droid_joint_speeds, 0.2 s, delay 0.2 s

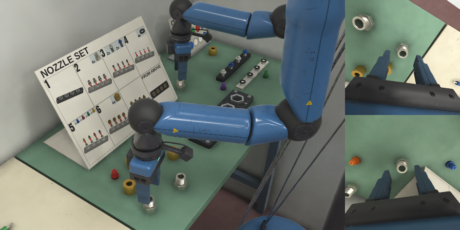R joints -14 18 75 0 -94 -31, 534 -104 73, 0 0 -100, -71 71 0, 52. L joints 37 -12 112 0 -99 -22, 302 383 74, 0 0 -100, -26 97 0, 52. Torso joints 831. Base. Camera -109 891 812, 44 -65 -62, -82 -57 1

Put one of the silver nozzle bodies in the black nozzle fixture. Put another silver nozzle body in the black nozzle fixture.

[0.03, 0.02, -0.24, 0.04, 0.24, -0.03, 0.45, 0.00, 0.00, -0.21, 0.00, 0.21, 0.00, 0.44, 0.000, 0.000, 0.000, 0.00]
